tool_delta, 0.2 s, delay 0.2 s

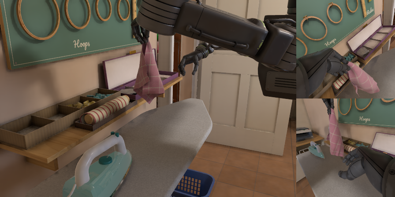R 176 228 1097, -12 75 -65, -99 -8 9, 26, tips 12 20 105, 18 59 105, 3 59 105, -11 59 102, -23 61 92. L -8 80 977, 13 96 23, 73 7 -68, 0, tips 14 -40 105, 19 -46 107, 3 -36 104, -11 -38 103, -23 -40 92. Base. Camera 1366, 0 30 95, 100 0 0

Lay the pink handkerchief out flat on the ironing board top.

R540510517509467485497t500501500i500499500m500500500r500499500l500500500 L500500500t501477489i497519492m501502498r500499500l500500500
